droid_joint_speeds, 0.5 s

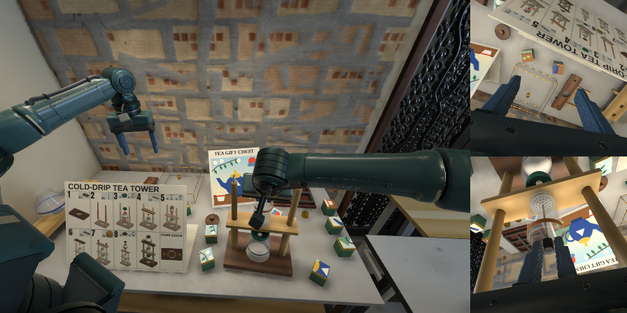R joints 101 -3 -104 91 -110 68 -98, 466 134 301, 47 16 -87, -33 95 0, 19. L joints 100 80 -87 83 90 -102 39, 417 537 373, 0 0 -100, -59 81 0, 78. Torso joints 487. Base. Head 27 33. Camera 108 41 675, 74 38 -55, 46 -89 0

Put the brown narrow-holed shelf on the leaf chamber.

[0.12, 0.07, 0.11, 0.12, 0.13, 0.10, -0.02, 0.82, 0.00, 0.00, 0.00, 0.00, 0.00, 0.00, 0.00, 0.29, 0.000, 0.000, 0.000, 0.000, 0.00, 0.00]
